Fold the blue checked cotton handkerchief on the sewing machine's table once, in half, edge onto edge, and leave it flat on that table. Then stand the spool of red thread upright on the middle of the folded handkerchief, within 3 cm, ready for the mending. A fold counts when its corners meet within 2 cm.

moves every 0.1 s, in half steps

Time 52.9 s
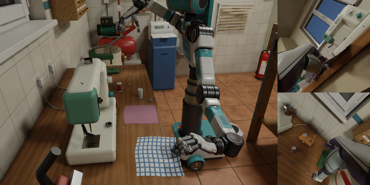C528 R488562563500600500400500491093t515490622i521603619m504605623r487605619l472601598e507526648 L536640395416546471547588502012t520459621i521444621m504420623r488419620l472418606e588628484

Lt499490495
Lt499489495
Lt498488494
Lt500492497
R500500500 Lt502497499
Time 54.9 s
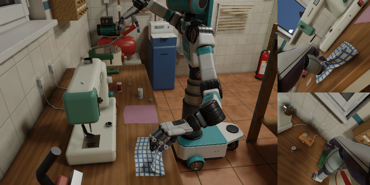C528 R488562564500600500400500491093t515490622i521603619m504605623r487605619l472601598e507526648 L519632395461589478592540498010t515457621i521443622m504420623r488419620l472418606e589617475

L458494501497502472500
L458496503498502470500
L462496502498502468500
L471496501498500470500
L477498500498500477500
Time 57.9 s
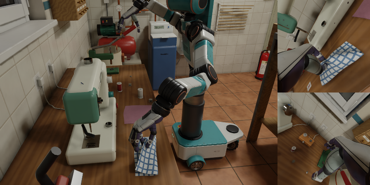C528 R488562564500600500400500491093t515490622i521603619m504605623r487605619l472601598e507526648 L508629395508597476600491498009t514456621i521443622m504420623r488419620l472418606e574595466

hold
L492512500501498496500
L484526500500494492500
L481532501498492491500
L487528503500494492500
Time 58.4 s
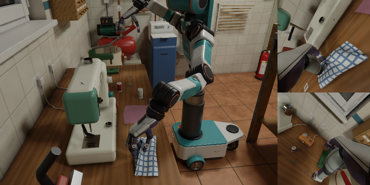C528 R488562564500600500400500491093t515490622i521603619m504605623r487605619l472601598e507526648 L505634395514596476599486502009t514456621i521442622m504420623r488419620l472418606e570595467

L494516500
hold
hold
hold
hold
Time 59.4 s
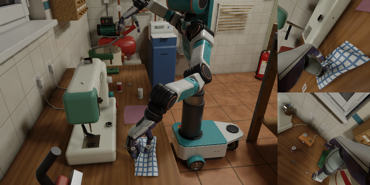C528 R488562564500600500400500491093t515490622i521603619m504605623r487605619l472601598e507526648 L505636395516596477599484503019t520464622i521440622m504420623r488419620l472418606e568595468

hold
Lt501501500
hold
hold
L499498510497496495500
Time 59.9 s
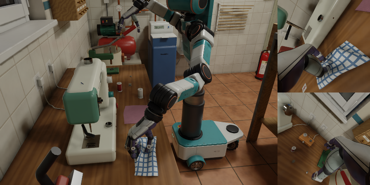C528 R488562564500600500400500491093t515490622i521603619m504605623r487605619l472601598e507526648 L505635395516596476599484503022t521467622i521440622m504420623r488419620l472418606e568595468

L500500525496494493500
L498502537497492489500
L499502541495492486500
L499502543495492486500
L501502542497492487500
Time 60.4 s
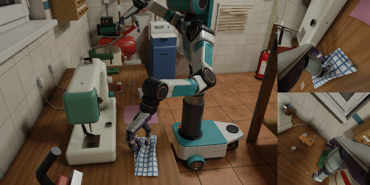C528 R488562564500600500400500491093t515490622i521603619m504605623r487605619l472601598e507526648 L505636404528593474596474511022t521467622i521440622m504420623r488419620l472418606e574601469

L502502532499492489500
L503502521498496493500
L501500511499498496500
hold
hold
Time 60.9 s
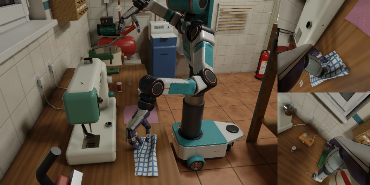C528 R488562563500600500400500491093t515490622i521603619m504605623r487605619l472601598e507526648 L505636409534590474594469515022t521467622i521440622m504420623r488419620l472418606e575602469

hold
R499500502
L498498501
L501500502500502508500
L503500503501502521500
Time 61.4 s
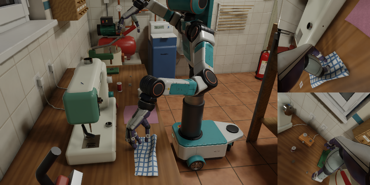C528 R488562564500600500400500491093t515490622i521603619m504605623r487605619l472601598e507526648 L505637409530592474595473514022t521467622i521440622m504420623r488419620l472418606e576603469

L505502503500504531500
L509502506499506535500
L511504507501508533500
L511502505501510533500
L507502504502508532500
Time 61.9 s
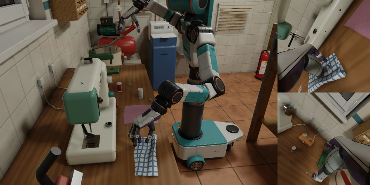C528 R488562564500600500400500491093t515490622i521603619m504605623r487605619l472601598e507526648 L505637411498596473600504507022t521467622i521440622m504420623r488419620l472418606e588614473

L503502503504506524500
L498500501502504515500
L491502502
L487502501
L485502500
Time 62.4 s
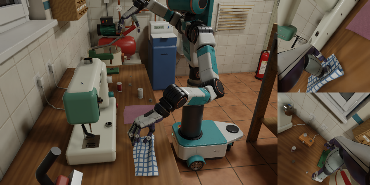C528 R488562564500600500400500491093t515490622i521603619m504605623r487605619l472601598e507526648 L503638411488596475599514505022t520467622i521440622m504420623r488419620l472418606e588617476

L490500499
hold
R502498501
hold
R500500500 L499502502
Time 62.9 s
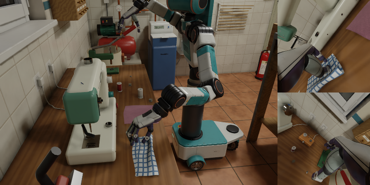C528 R488562564500600500400500491093t515490622i521603619m504605623r487605619l472601598e507526648 L502638411488596475599514505022t520466622i521440622m504420623r488419620l472418606e588617475

R500500500 L500500500
L501494498t494511500i500489501m500510500r500510500l500509501
L498482499t493516500i500488501m500506500r500506500l500505501
L498460501t494518499i500488500m500501500r500500499l500499500
L499436502502502501500t499512500i500487500m500493500r500493500l500493499
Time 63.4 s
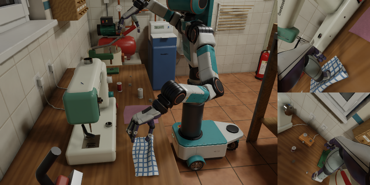C528 R488562564500600500400500491093t515490622i521603619m504605623r487605619l472601598e507526648 L502632411488596475599513505042t514483622i521426624m504424623r488423619l472421607e587615474

L498420514504504499500t501509500i500487499m500490500r500490500l500491498
L497414534505504497500t501507501i500490500m500491500r500491500l500492498
R500498500 L497428559505504495500t501504500
L494452583507504496500r500498500
L492476599507506498500
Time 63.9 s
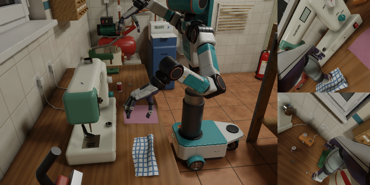C528 R488562564500600500400500491093t515490622i521603619m504605623r487605619l472601598e507526648 L501614426490598480599511502061t515491622i521414623m504414623r487413619l472412605e587610471

L491492603505504497500
L493496606505504497500
L493498606507504498500
L491498605507504498500
L491496605505504497500
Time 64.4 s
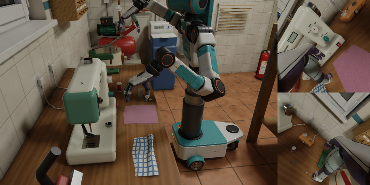C528 R488562564500600500400500491093t515490622i521603619m504605623r487605619l472601598e507526648 L499614452491598484600508499061t515491622i521414623m504414623r487414619l472412605e589616475

L493496606505504497500
L493496604507504498500
L491496603507506498500
L491496605505506497500
L493496606505504495500
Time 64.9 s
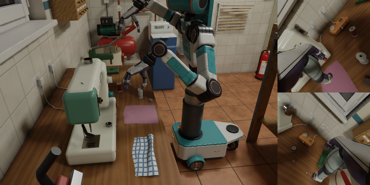C528 R488562564500600500400500491093t515490622i521603619m504605623r487605619l472601598e507526648 L496613481494599489600506495061t515491622i521414623m504414623r487414619l472412605e585618477

L491496603505504497500e461504508
L489496603507504498500
L485496604507504498500
L472492598505504497500e440478499
L455492592505504497500e424476505
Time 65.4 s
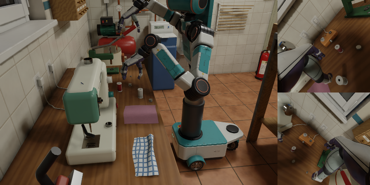C528 R488562564500600500400500491093t515490622i521603619m504605623r487605619l472601598e507526648 L491611512497600493600503492061t515491622i521414623m504414623r487414619l472412605e572617478

L439492581507504498500
L425490573507504498500
L421496562507504498500
L428514551505506497500
L450532534504504499500
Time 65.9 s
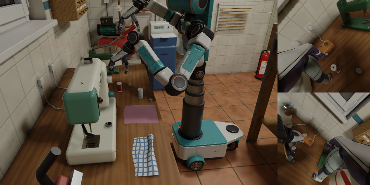C528 R488562564500600500400500491093t515490622i521603619m504605623r487605619l472601598e507526648 L473612528500600498599500488061t515491622i521414623m504414623r487414619l472412605e548616488

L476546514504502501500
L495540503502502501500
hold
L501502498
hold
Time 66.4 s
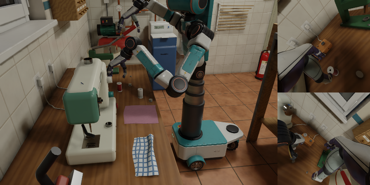C528 R488562564500600500400500491093t515490622i521603619m504605623r487605619l472601598e507526648 L470619530500600499599500487061t515491622i521414623m504414623r487414619l472412605e549619490

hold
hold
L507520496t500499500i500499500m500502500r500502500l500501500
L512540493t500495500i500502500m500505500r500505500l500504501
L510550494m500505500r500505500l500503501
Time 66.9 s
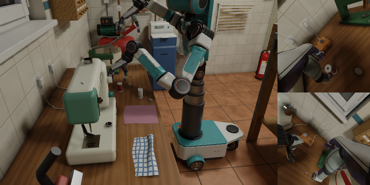C528 R488562564500600500400500491093t515490622i521603619m504605623r487605619l472601598e507526648 L471625529500600500599500487057t515488622i521415623m504417623r488417619l472415605e553621489

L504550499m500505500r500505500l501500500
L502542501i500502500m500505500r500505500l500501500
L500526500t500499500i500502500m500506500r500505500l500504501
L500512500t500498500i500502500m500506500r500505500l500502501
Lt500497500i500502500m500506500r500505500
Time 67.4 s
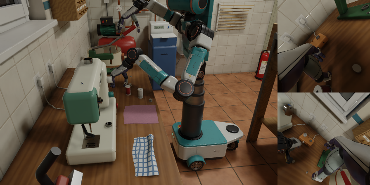C528 R488562564500600500400500491093t515490622i521603619m504605623r487605619l472601598e507526648 L472633529500600499599500487047t515484622i521418623m504426623r488425619l472417606e558624490

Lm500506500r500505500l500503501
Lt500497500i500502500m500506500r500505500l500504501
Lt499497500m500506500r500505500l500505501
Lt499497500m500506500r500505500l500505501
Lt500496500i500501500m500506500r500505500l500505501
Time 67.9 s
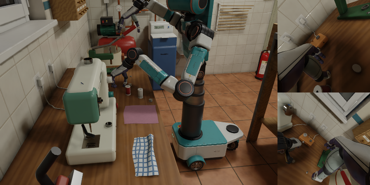C528 R488562564500600500400500491093t515490622i521603619m504605623r487605619l472601598e507526648 L472633529500600499599500487037t515480622i521420623m504436623r488433619l472424607e558624490

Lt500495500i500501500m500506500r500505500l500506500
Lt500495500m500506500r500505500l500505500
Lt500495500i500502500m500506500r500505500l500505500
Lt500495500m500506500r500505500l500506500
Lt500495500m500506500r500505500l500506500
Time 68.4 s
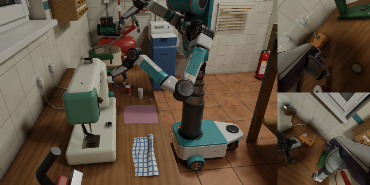C528 R488562564500600500400500491093t515490622i521603619m504605623r487605619l472601598e507526648 L472633529500600500599500487024t515473622i521422623m504445623r488441619l472433608e558624490

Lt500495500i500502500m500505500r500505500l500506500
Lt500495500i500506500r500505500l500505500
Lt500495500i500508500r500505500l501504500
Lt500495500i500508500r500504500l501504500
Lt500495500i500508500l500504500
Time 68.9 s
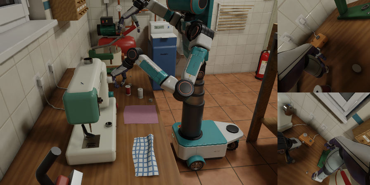C528 R488562564500600500400500491093t515490622i521603619m504605623r487605619l472601598e507526648 L472633529500600500599500487010t515465622i521431623m504449623r488448620l473441608e558624490

Lt500495500i500508500l500505499
Lt500495500i500508499l500505499
Lt500495500i500506499
L500496500t500502500m500492500r500494500l500494501
L500478500502494501500t500507500i500498501m500489500r500491500l500492501
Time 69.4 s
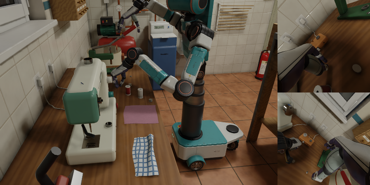C528 R488562564500600500400500491093t515490622i521603619m504605623r487605619l472601598e507526648 L472633529500600499599500487001t515460622i521441622m504447623r488447620l472444607e558624490

L502458501502488501500t500510500i500494501m500489500r500489500l500489501
L505450497500486500500t500511500i500491501m500489500r500488500l501492500
L511452490498484499500t500511500i500488501m500489500r500487500l500489500
L522464481500484500500t500511499i500488500m500488499r500488500l500489499
L532476473500484500500t500511500i500488500m500489500r500489500l500488499
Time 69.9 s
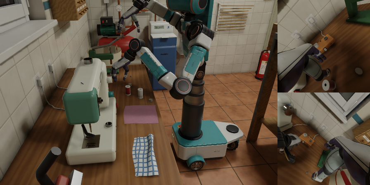C528 R488562564500600500400500491093t515490622i521603619m504605623r487605619l472601598e507526648 L474621527500600500600500500033t515476622i521427624m504428623r487428620l472427608e554621489

L537490469500484500500t500512500i500490499m500489500r500489500l500490498
L538496467500486500500t500512500i500491499m500489500r500489500l500491498
L535500468501488498500t500508500l500492498
L532500471501488498500
L519500482m500499500
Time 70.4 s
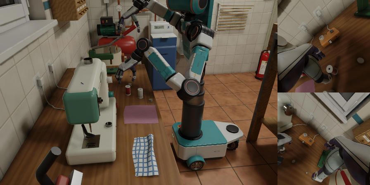C528 R488562564500600500400500491093t515490622i521603619m504605623r487605619l472601598e507526648 L484620518500600500599500514061t515491622i521415623m504414623r487414620l472413605e563620484

L507500496498498499500
hold
hold
L500514500t500498500i500505501m500502500r500501500l500501500
L500532500t500494500i500508501m500505500r500504500l500504501
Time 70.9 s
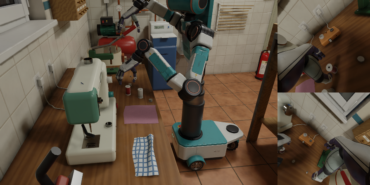C528 R488562564500600500400500491093t515490622i521603619m504605623r487605619l472601598e507526648 L484623518500600500599500514059t515490622i521417623m504415623r487414620l473413605e565621483

L501544502t500495500i500506500m500505500l500503501
L502548501i500500499m500505500r500504500l500500501
L502540501i500499500m500505500r500504500l500501500
L500526500t500499500i500502500m500505500r500505500l500504501
L499512502t500498500i500506500m500505500r500505500l500503501
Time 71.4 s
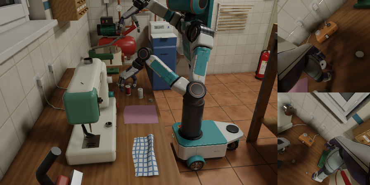C528 R488562564500600500400500491093t515490622i521603619m504605623r487605619l472601598e507526648 L484632518500600500599500514049t515485622i521421623m504423623r487420620l472417606e571624484

Lt500497500i500503500m500505500r500505500l500501500
Lt500497500i500504500m500505500r500506500l500503501
Lt500497500i500505500m500505500r500506500l500504501
Lt500497500i500506500m500505500r500506500l500505501
Lt500496500i500506500m500505500r500506500l500505501
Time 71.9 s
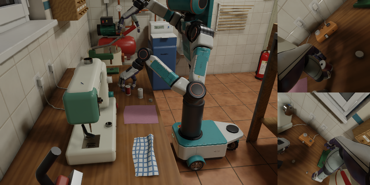C528 R488562564500600500400500491093t515490622i521603619m504605623r487605619l472601598e507526648 L484633518500600500599500514035t516481622i521430623m504431623r488430620l472423607e571624484

Lt499495500i500506500m500505500r500506500l500505501
Lt499495500i500506500m500505500r500506500l500505500
Lt500494500i500506500m500505500r500506500l500504500
Lt500494500i500506499m500505500r500506500l500504500
Lt500499499i500505499m500500499r500506500l500506500
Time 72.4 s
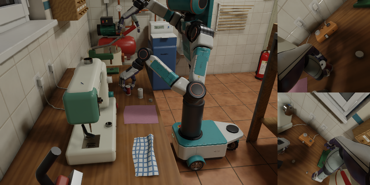C528 R488562564500600500400500491093t515490622i521603619m504605623r487605619l472601598e507526648 L484633518500600500599500514024t515476623i521437623m504437624r488439620l472430608e571624484

Lt500495499i500501500m500502499l500508500
Lt501488497i500503500m500504499l500510500
Lt502483496i499505499m500505499
Lt501485496i499507499
Li499508498m501507497r500501500l501502500
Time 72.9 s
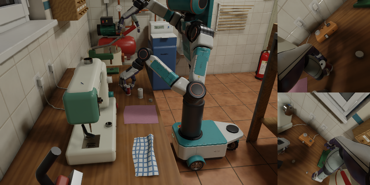C528 R488562564500600500400500491093t515490622i521603619m504605623r487605619l472601598e507526648 L484633518500600500599500514022t515474622i521438623m503436624r488443620l472441608e571624484

hold
Lt500488497i500507499m501507498
hold
hold
L501470498
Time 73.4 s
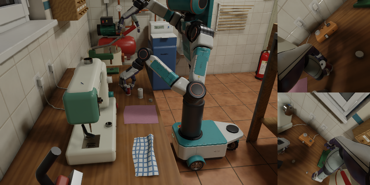C528 R488562564500600500400500491093t515490622i521603619m504605623r487605619l472601598e507526648 L484632518500600500599500514022t515474623i521438623m504437624r488444620l473442608e571624484

L502438494500498500500
L504422476
L508424453500498500500
L512450423500496500500e520472472
L516480403e547482471
